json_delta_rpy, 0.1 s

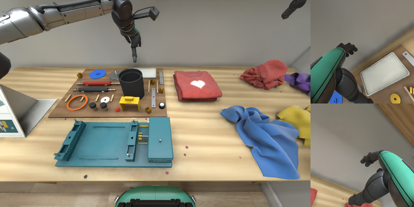R 571 -326 352, 50 -9 -86, 85 -14 50, 86, tips 15 -4 125, 24 97 126, 6 97 126, -10 40 66, -21 39 59. L 717 90 142, 2 1 -100, -100 1 -2, 96, tips 16 33 110, 21 -126 111, 4 -127 112, -13 -127 108, -29 -118 92. Base. Head 0 34. Camera 201 0 373, 65 0 -76, 0 -100 0

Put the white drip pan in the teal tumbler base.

{"left": {"position": {"x": 8.0, "y": 0.0, "z": -15.5}, "index": {"index_x": 0.0, "index_y": 2.1, "index_z": 1.7}, "middle": {"middle_x": 0.0, "middle_y": 3.8, "middle_z": 1.7}, "ring": {"ring_x": 0.0, "ring_y": 3.1, "ring_z": 1.7}, "little": {"little_x": 0.0, "little_y": -1.3, "little_z": -1.0}}}
